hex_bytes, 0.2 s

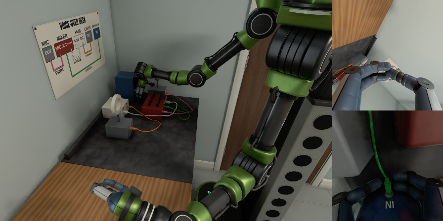R -161 656 1200, -16 99 3, -18 0 -98, 23, tips 0 -21 130, 12 20 130, -12 19 131. L -163 462 342, -73 20 65, -54 -75 -37, 0, tips 0 4 129, 12 -2 130, -12 -3 130. Base. Camera 688, 1 54 84, 100 -2 0

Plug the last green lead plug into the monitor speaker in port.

8027FF7F381285F7F7E4780083C8068007BC8018007BE801800800800800800800FFF800800800800800800800800800800800800
